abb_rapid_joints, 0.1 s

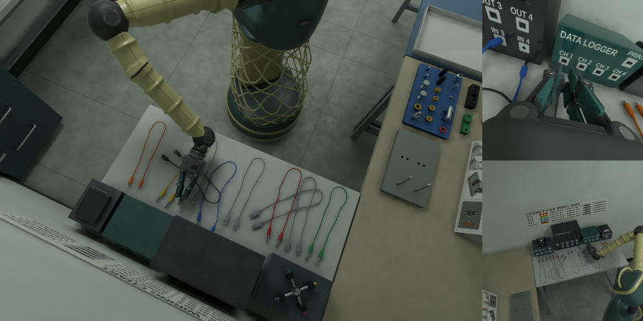R joints 146 69 -3 117 3 67 129, 683 -685 59, 71 -63 -32, -66 -75 0, 15. Torso joints 630. Base. Camera 983 -580 1175, -30 13 -95, 34 94 2
MoveAbsJ [145.5,69.2,-2.9,117.4,3.4,66.8,128.8], vmax, fine, tool0;
g_MoveTo 14.9;
Set_torso [629.7];
Set_base [0.0,0.0,0.0];

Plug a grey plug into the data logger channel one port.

MoveAbsJ [142.2,67.7,0.2,115.3,4.9,67.8,129.7], vmax, fine, tool0;
g_MoveTo 7.9;
